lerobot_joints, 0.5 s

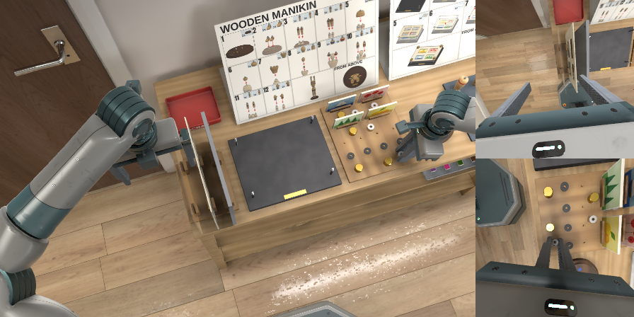R joints 81 62 -99 108 84 -68 -29, 553 -349 28, 3 13 -99, 97 -25 0, 17. L joints 102 44 -86 102 101 -101 60, 592 248 300, 0 1 -100, 1 -100 -1, 128. Torso joints 667. Base. Camera 218 136 1233, 35 -5 -94, -28 -96 -5
{"right_j1.pos": 80.7, "right_j2.pos": 61.5, "right_j3.pos": -99.0, "right_j4.pos": 107.8, "right_j5.pos": 83.8, "right_j6.pos": -68.2, "right_j7.pos": -28.5, "right_grip.pos": 13, "left_j1.pos": 102.2, "left_j2.pos": 44.2, "left_j3.pos": -85.9, "left_j4.pos": 102.3, "left_j5.pos": 101.0, "left_j6.pos": -100.5, "left_j7.pos": 59.9, "left_grip.pos": 100, "t1.pos": 666.6, "forward.pos": 0.0, "left.pos": 0.0, "turn_left.pos": 0.0}

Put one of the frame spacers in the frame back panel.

{"right_j1.pos": 84.9, "right_j2.pos": 61.8, "right_j3.pos": -96.5, "right_j4.pos": 109.9, "right_j5.pos": 87.3, "right_j6.pos": -73.6, "right_j7.pos": -27.5, "right_grip.pos": 0, "left_j1.pos": 102.2, "left_j2.pos": 44.2, "left_j3.pos": -85.9, "left_j4.pos": 102.4, "left_j5.pos": 101.0, "left_j6.pos": -100.5, "left_j7.pos": 59.9, "left_grip.pos": 100, "t1.pos": 666.7, "forward.pos": -0.1, "left.pos": 0.1, "turn_left.pos": 0.0}
